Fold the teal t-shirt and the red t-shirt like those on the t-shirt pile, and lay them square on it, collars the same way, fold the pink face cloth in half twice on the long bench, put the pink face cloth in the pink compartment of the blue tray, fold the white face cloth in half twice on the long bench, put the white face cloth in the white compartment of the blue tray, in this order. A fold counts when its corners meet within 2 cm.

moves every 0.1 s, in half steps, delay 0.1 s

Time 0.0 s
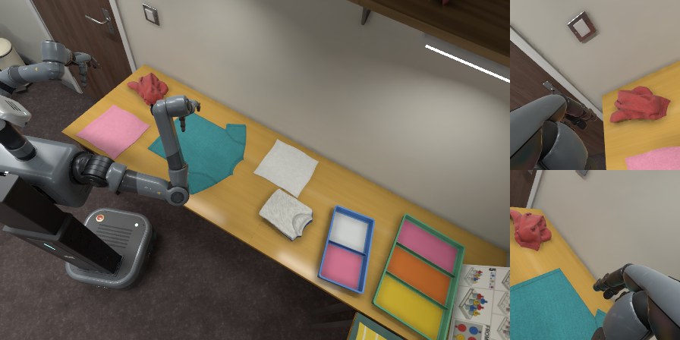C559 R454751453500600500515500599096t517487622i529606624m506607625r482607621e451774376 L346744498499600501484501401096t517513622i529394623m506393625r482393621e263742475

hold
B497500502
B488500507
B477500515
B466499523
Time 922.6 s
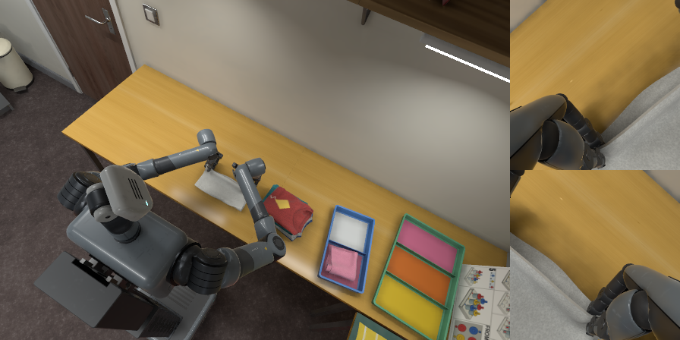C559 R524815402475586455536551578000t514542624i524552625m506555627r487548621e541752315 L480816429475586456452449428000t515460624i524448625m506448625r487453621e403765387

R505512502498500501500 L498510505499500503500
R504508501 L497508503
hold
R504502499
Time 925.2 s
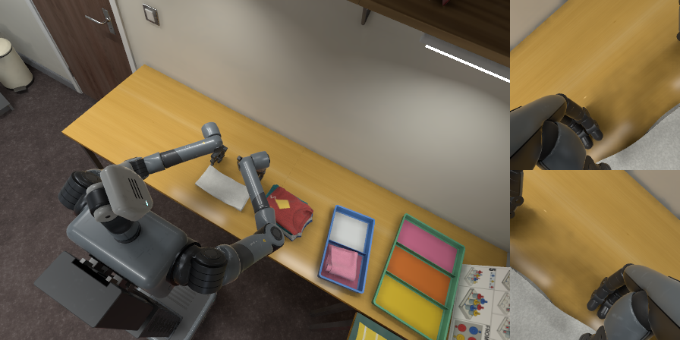C559 R530813412477587457537548579030t517524623i526570625m506570625r485571621e540749323 L485814439476588458452452427030t517476623i526430625m506430625r485430621e410760391

R507486506505498496500t500498500i500502500 L505488507508504497500t500502500m500498500r500498500
R505482502507494495500t500497500i500502500m500502500r500502500 L501482504508508497500t500503500i500498500m500498500r500498500
R503478503509488495500i500502500m500502500r500502500 L499476503509512495500t500503500i500498500m500497500r500498500
R503472501511484494500t500497500i500503500m500502500r500503500 L497474503509514495500i500498500r500498500
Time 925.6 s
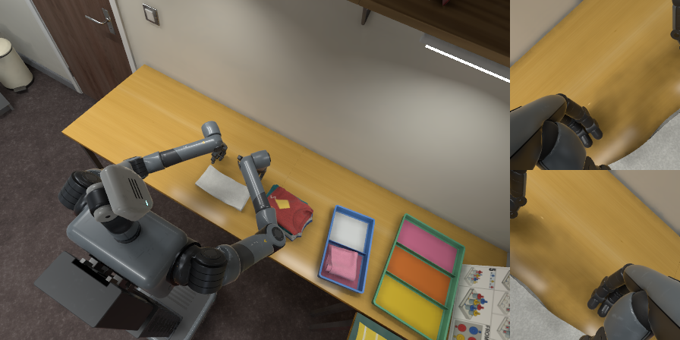C559 R531810413480590461536544583035t516521623i526572625m506573625r485573621e541748322 L486811441477590463447457427034t517479623i526428625m506428625r485427621e409759391

R503468501511482494500m500502500 L499470503511518494500t500503500i500497500m500497500r500497500
R502468499511480494500t500497500i500502500m500502500r500502500 L499470503511520494500
R503472501511482494500i500502500m500502500r500502500 L496472501511518494500t500503500i500498500m500498500r500498500
R503476501509484497500t500498500i500502500m500502500 L498474501509516495500i500498500m500498500r500498500
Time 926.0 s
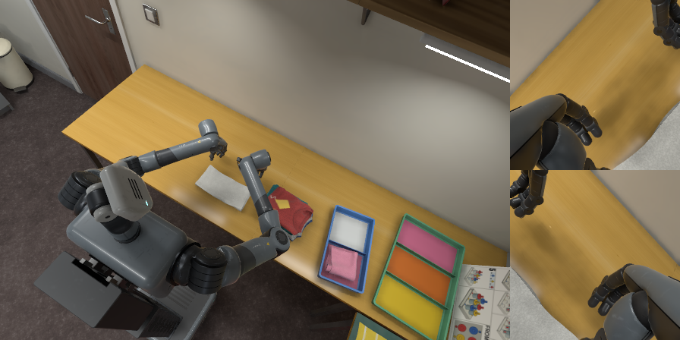C559 R532804414490594466526535590040t516518623i526575625m506575625r485576621e544746319 L486805442477594474436465431041t517482623i526425625m506425625r485424621e405760392

R502482499506486498500 L499480503505512496500
R502488499504490499500 L499488503503508497500
L499494503502504499500
R500498500
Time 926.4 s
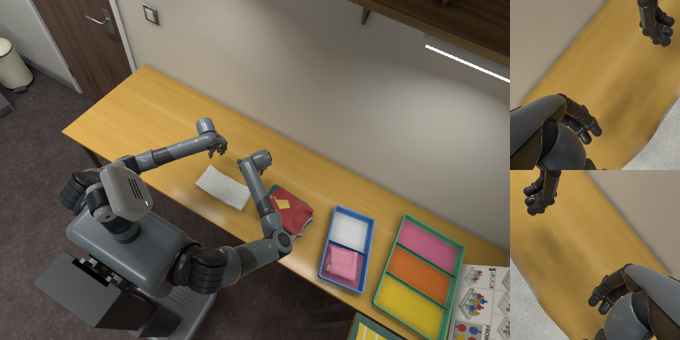C559 R533800414495595470518531593043t516517623i526577625m506577625r485577621e546745317 L486801442478595480430470436044t517483623i526423625m506423625r485423621e402760393

hold
hold
R497504499504504499500i500499500 L501504497501498497500i500501500m500501500
R496508495506506498500t500502500i500498500m500498500r500498500 L500508494504494494500t500499500r500502500
R494516489510510498500t501505500i500497500 L495516487507490491500t500495500i500503500m500502500
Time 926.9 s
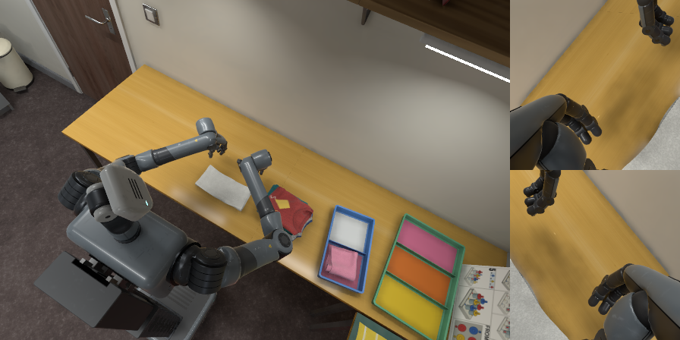C559 R533800414494595471519530594043t516517623i526577625m506577625r485577621e546745316 L486802442478595480430470435044t517483623i526423625m506423625r485423621e402760393

R490522489514514497500t500502500m500498500r500498500 L494522483509486490500t500498500m500503500
R486530486518518496500t501505500i500497500m500498500r500498500 L492528479513482489500t500495499i500503499m500503499r500502500
R484530485519520495500t501512498i499493499m500496499r500497500 L494530477514480486500t501487498i499508499m500505499r500503500
R485530482518518496500t500501500i500499500m500499500 L494534477512482487500t500500501i500501500m500501500r500503500
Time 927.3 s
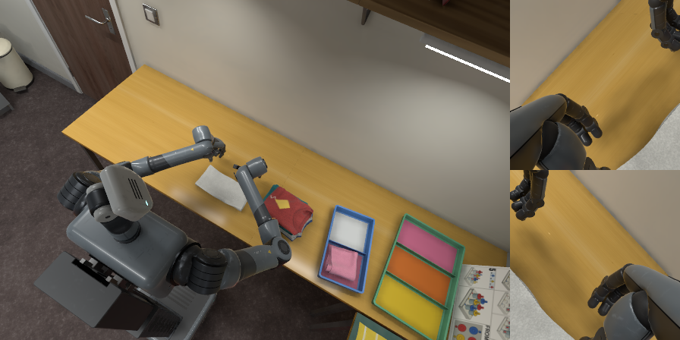C559 R531805412494598481529520594037t517520623i526574625m506574625r485574621e545750310 L485806440486598485435480427037t517480623i526426625m506426625r485425621e396765387

R488528485516516496500t500506499i500495499m500497499r500498500 L496534478511484490500t501493499i500505499m500503499r500503500e473522467
R491528488511512496500t499495501i500501500m500499500 L496530482510488492500t500504501i500499500m500501500
R493526492508508497500e494512485 L495526487507492495500
R496524495504504499500t500496501i500502501 L497522492503496497500i500498501
